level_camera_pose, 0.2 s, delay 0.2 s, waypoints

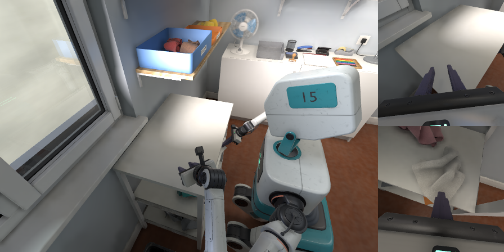R 228 1050 961, -60 79 8, 12 0 99, 0. L -31 665 484, -36 67 65, 88 0 48, 40. Base. Camera 1545, -2 66 75, 100 2 0
R557763490440579508512500599000 L492666371464567565588500548040 B500500500

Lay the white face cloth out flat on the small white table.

R557763490439579507512501599040 L492666371464567565587500549040
